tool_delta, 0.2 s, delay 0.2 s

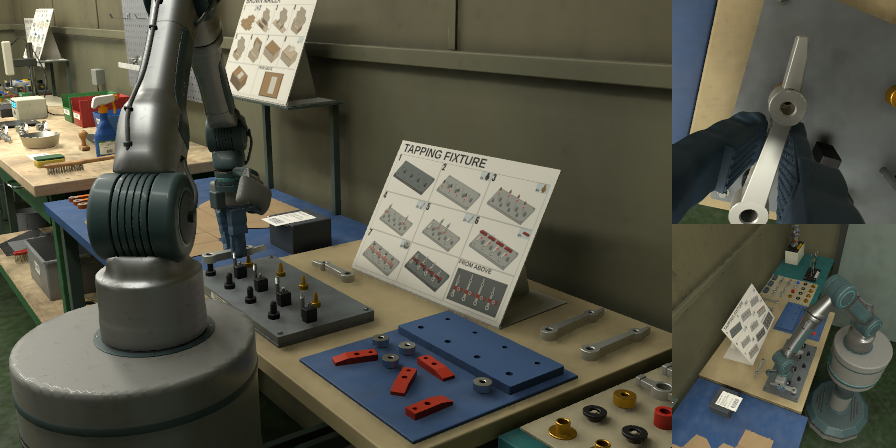R -219 504 1537, 4 100 -6, 57 -7 -82, 14. Base. Camera 560, -1 28 96, 100 3 0

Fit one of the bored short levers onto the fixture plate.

R499498520500500500486 B500500500
